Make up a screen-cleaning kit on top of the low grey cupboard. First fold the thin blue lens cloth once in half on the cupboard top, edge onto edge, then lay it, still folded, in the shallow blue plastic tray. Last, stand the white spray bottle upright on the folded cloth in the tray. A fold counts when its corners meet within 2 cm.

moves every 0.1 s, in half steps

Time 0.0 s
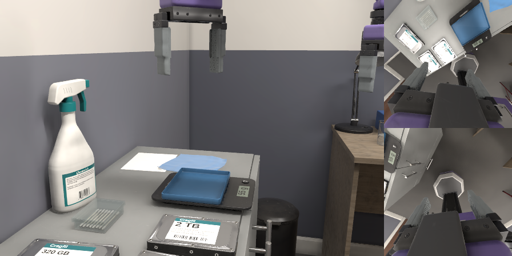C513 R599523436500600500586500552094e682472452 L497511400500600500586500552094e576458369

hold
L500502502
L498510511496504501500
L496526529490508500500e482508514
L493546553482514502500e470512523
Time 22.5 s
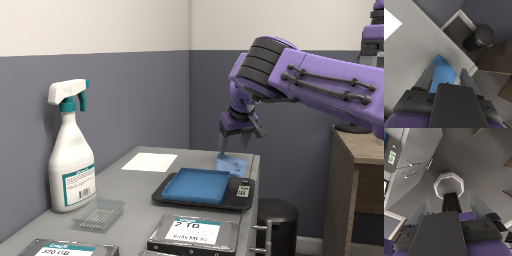C513 R599523436500600500586500552094e682472452 L529575502492586550594490532064e530509393

L500502498491530508500
L499504496486542513500
L499506496485544515500
L501506496487544515500
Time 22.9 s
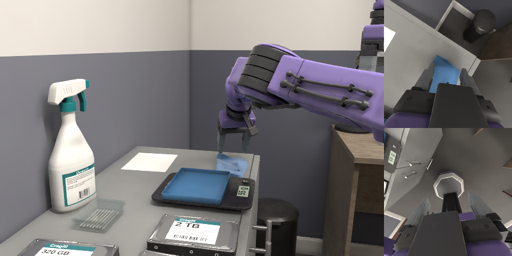C513 R599523436500600500586500552094e682472452 L529576501496589545600499510064e530512394

L501504496486544513500
L499506496486544513500
L497506496486542513500
L499516496490530510500
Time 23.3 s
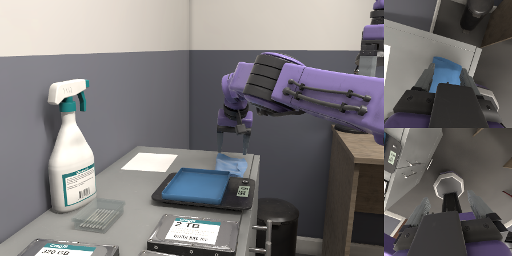C513 R599523436500600500586500552094e682472452 L529577501500593538598506483064e533515396

L498522498495516505500
L500530498e501522504
L498532500
L500522500
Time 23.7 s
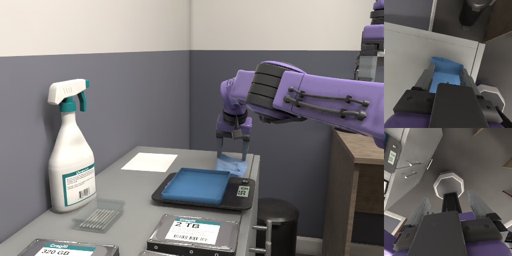C513 R599523436500600500586500552094e682472452 L529582501501593536598507479064e534519398

L500512500
hold
hold
hold
L498504500499500496500
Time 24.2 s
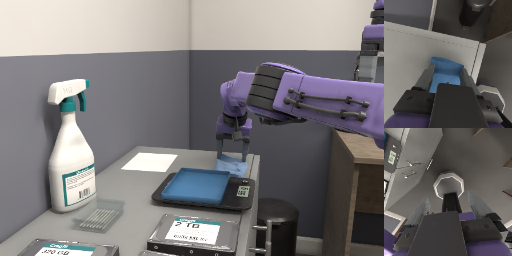C513 R599523436500600500586500552094e682472452 L529582501501593537598507479064e534519398

L498506500499500494500
L500506500499500494500
hold
hold
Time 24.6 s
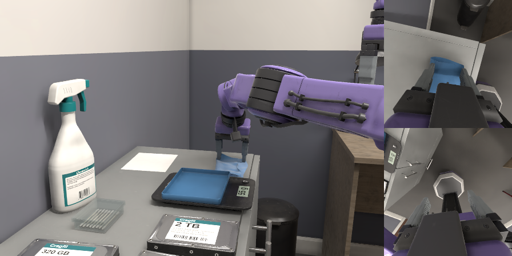C513 R599523436500600500586500552094e682472452 L529583501504593536598504479064e535520398

hold
L506504499498500500490
L512504498498500500490
L512504498498500500497
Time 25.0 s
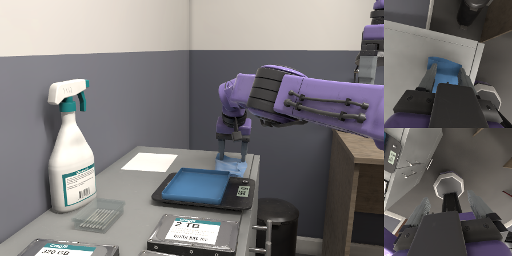C513 R599523436500600500586500552094e682472452 L530583500504593535598504479051e535520398

hold
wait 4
L500506500500500498500
L500508500499500496500
hold
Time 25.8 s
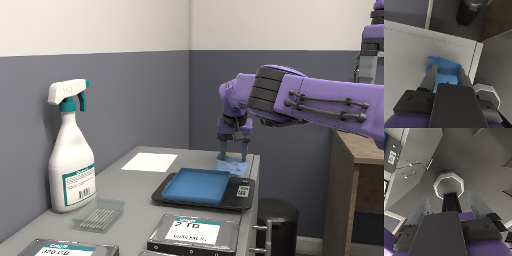C513 R600523436500600500586500552094e682472452 L530583500505593535598502479051e535520398

L500508500500500498500
hold
hold
L508506498500500500490
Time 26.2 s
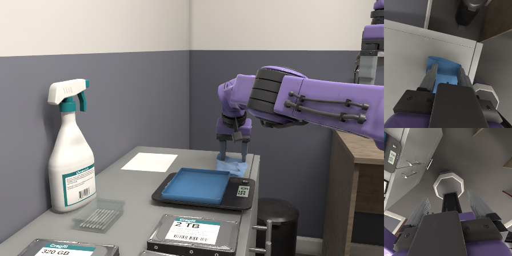C513 R600523436500600500586500552094e682472452 L530583500506593535598501479051e535521398

L512506498500500500490
L512506498500500500497
hold
hold
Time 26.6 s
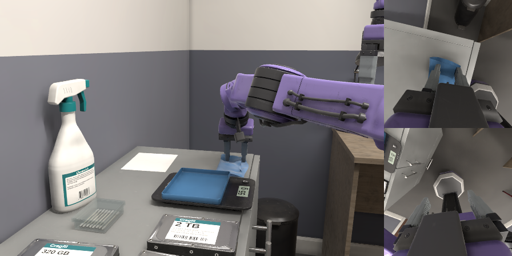C513 R600523436500600500586500552094e682472452 L532583500507593536598501479038e534520397

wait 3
L502494502
L502482500498500500500
L501470496496500501500
L499464486492500502500
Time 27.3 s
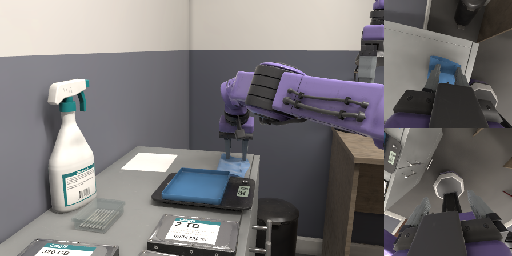C513 R599523436500600500586500552094e682472452 L532581500506594535598501479038e534519397

L497470468482500504500
L496478450473500506500
L495484438465500507500
L496486431461500508500
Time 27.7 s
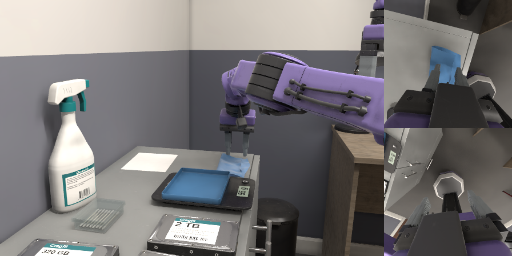C513 R599523436500600500586500552094e682472452 L532576493504597522598501479038e534515397

L496484433460500506500
L495486438464500505500e509496506
L497490458476500503500
L499496478486500503500
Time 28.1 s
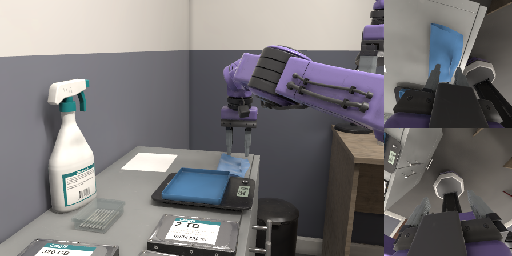C513 R600523436500600500586500552094e682472452 L531574482500600502598500479038e535513398

hold
hold
hold
L505518503500502500482
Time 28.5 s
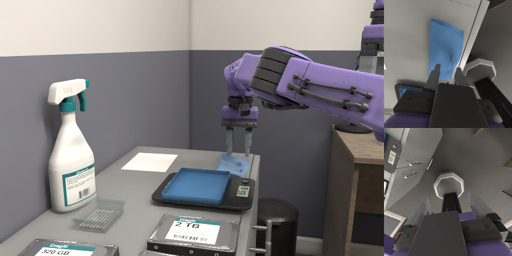C513 R599523436500600500586500552094e682472452 L531574482499600500598500479038e536513398

L507536507500506500500
L510544508
L507538507500504500500
L505530503
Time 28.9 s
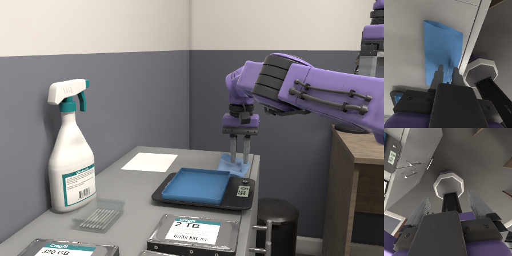C513 R599523436500600500586500552094e682472452 L532580483499600499597500476020e538516399

L502526502
L500518500
hold
hold
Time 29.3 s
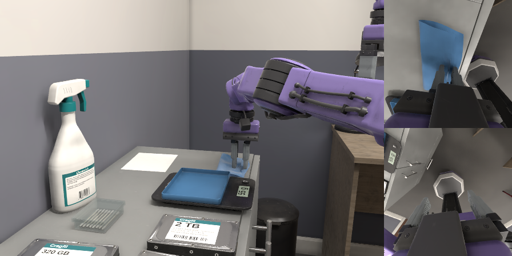C513 R599523436500600500586500552094e682472452 L533583483500600500597500476020e538518400

L500500500
hold
L500500500500500500494
hold
L500500500500500500495
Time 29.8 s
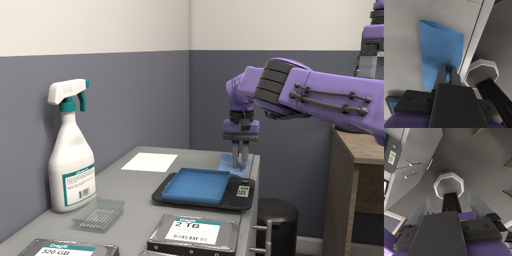C513 R599523436500600500586500552094e682472452 L532584483499600500597500476011e538518400

L500500500500500500495
L500500500500500500497
L500500500500500500497
hold
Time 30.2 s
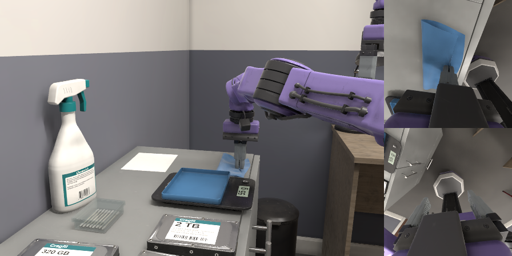C513 R599523436500600500586500552094e682472452 L532584483499600500597500476002e538518400

L500500500500500500497
hold
hold
L500500500500500500504
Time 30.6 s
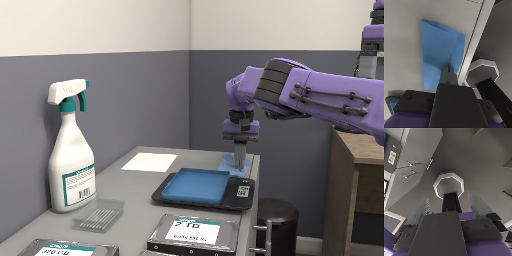C513 R599523436500600500586500552094e682472452 L532584483499600500597500476002e538518400

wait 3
L500498500
L502490500500502500500
L502480500
L505474497500504500500
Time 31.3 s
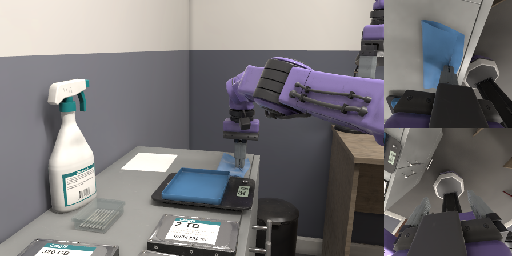C513 R599523436500600500586500552094e682472452 L533582483499600500597500475002e538517400

L507474496500504500500
L511486496500506500500
L514498497500506500500
L512510498
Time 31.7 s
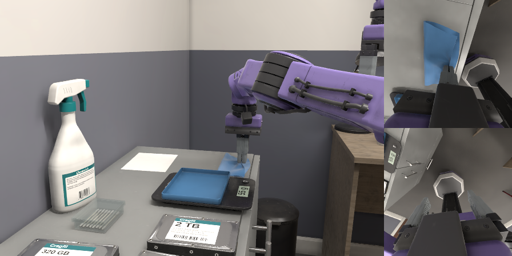C513 R599523436500600500586500552094e682472452 L534579482499600500596501473002e537515399

L508518498500504498500
L504520499
L502518500
L500512500
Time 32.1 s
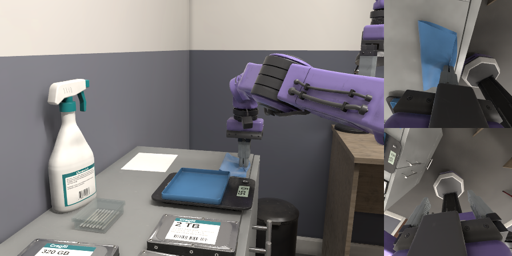C513 R599523436500600500586500552094e682472452 L535582482500600500596500471002e537516399

hold
hold
hold
L500500500500500502511
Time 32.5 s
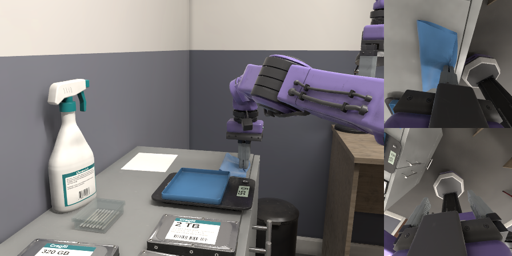C513 R599523436500600500586500552094e682472452 L535583482500600500596500471002e537517399

hold
hold
hold
L500496500
L500484498
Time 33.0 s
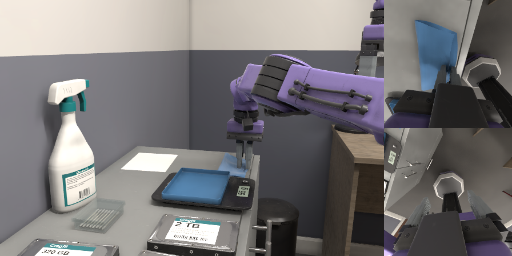C513 R599523436500600500586500552094e682472452 L535583482499600500596501471013e537516399

L500472498500498500500
L497468496500486500500e494486493
L494472493500472500500e491490494
L492478491500460498500
